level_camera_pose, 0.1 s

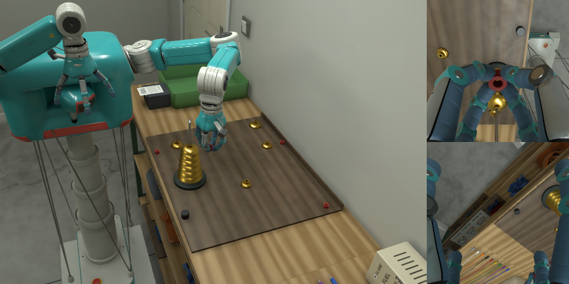R -332 545 925, 0 100 0, 94 0 34, 126, tips 0 -73 123, 72 0 123, 0 72 123, -72 0 123. L 14 684 901, 0 100 0, -41 0 -91, 12, tips 0 13 123, 13 0 122, 0 -13 122, -13 0 123. Base. Camera 998, 2 60 80, 100 -3 0
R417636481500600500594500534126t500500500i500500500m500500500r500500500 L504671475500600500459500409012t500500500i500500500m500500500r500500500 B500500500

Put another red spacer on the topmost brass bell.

L503671475500600500459500409000t500491496i486500492m501512494r512500494 B451500500
